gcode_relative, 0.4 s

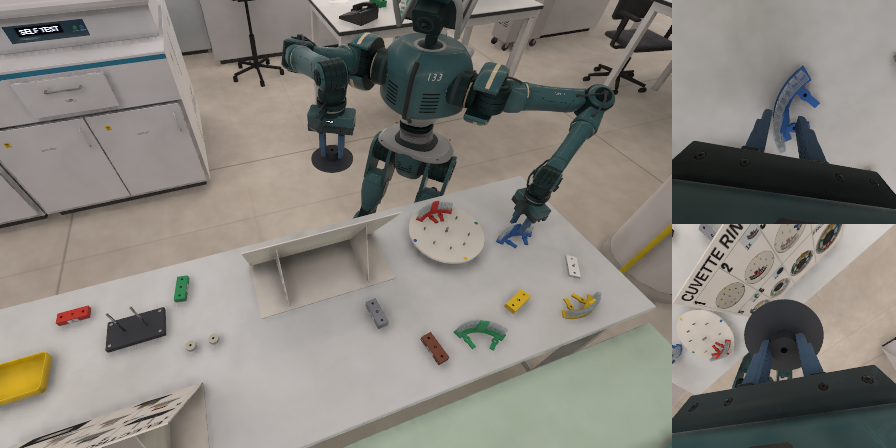R 516 -60 366, 0 0 -100, 35 -94 0, 34. L 178 465 53, 0 0 -100, 66 75 0, 34. Base. Camera 1149 330 937, -56 -33 -76, -52 86 1

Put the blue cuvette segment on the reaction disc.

T1 G91 G1 X0.0 Y0.0 Z0.0 A0.0 B0.0 C0.0 S0.0
T2 G91 G1 X0.3 Y0.1 Z-0.6 A0.0 B0.0 C0.0 S0.0
